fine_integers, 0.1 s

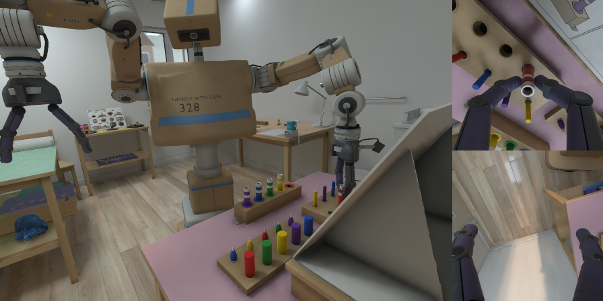R 398 -402 269, 0 0 -100, 0 100 0, 126, tips 0 -74 146, 0 74 147. L 473 293 82, 0 0 -100, 91 -42 0, 15, tips 0 16 146, 0 -15 147. Base. Camera 940 -156 364, -94 25 -25, 27 96 -6
39759,-40242,26881,7,-31392,-28,12610,0,-7440,14611,0,7365,14673,47343,29319,8153,-26400,-16966,35,1483,0,1635,14617,0,-1507,14719,0,0,0

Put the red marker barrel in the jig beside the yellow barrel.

39779,-40245,26869,5,-31391,-18,12610,0,-7436,14613,0,7360,14675,47374,29274,9099,-26402,-16968,30,15,0,635,14217,0,93,14019,0,-7,0
